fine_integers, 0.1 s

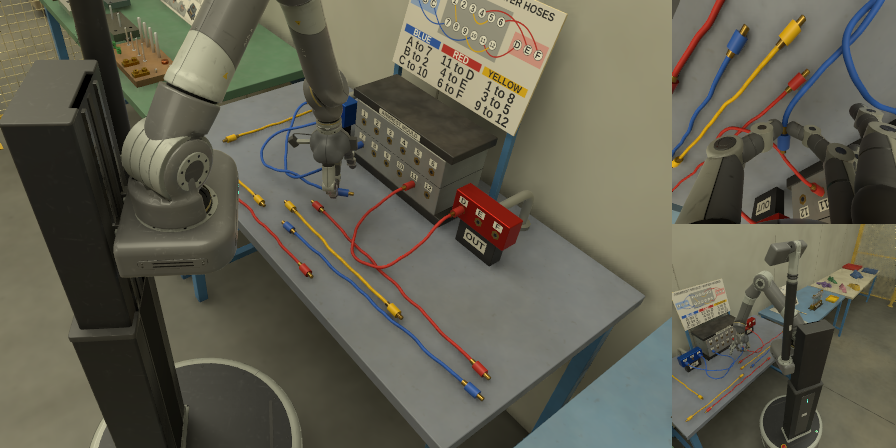R 393 321 101, 11 -3 -99, 28 96 0, 4, tips 0 -14 175, 30 94 176, 0 13 176, -30 106 172. Base. Camera 228 -830 1026, 11 73 -67, 99 -11 5
39259,32076,10118,4353,29962,-196,354,0,-1370,17540,3034,9436,17640,0,1314,17644,-3034,10618,17151,0,0,0

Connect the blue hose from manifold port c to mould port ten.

40121,31108,12102,2138,30224,222,0,0,1319,16083,3034,9440,17632,0,-2519,15380,-3034,10781,17074,2,1,-1
